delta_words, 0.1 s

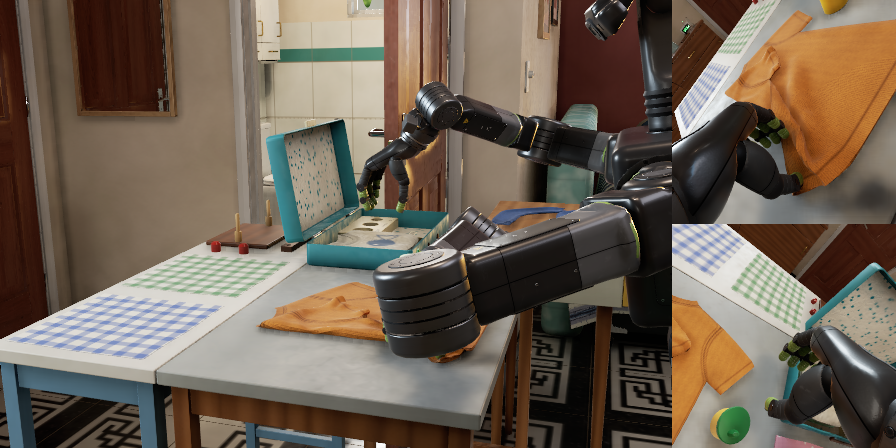R 90 288 1461, 0 100 0, -89 0 45, 52, tips 15 13 124, 21 80 125, 4 80 125, -13 81 122, -28 83 109. L 131 444 1112, -2 100 2, 64 3 -77, 49, tips 15 -15 124, 21 -78 125, 4 -78 125, -12 -79 122, -28 -81 109. Base. Camera 460, 0 22 98, 100 2 0

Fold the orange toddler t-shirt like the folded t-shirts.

R right 0 open 1t500500500i500500500m500500500r500499500l500500500 L down 3 near 1 tipaway 0 close 2t500497500i500501501m500501500r500505500l500504500 B500500500
